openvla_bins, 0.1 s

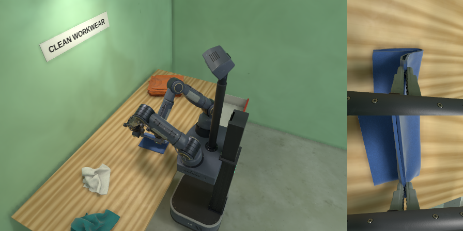R -80 185 1687, 15 42 89, 33 -87 36, 4. L -244 143 1735, 16 42 89, 33 -87 36, 4. Base. Camera 2184, -1 -73 -68

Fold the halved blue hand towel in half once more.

127 132 128 131 129 127 0 127 132 128 131 128 127 0 128 128 128
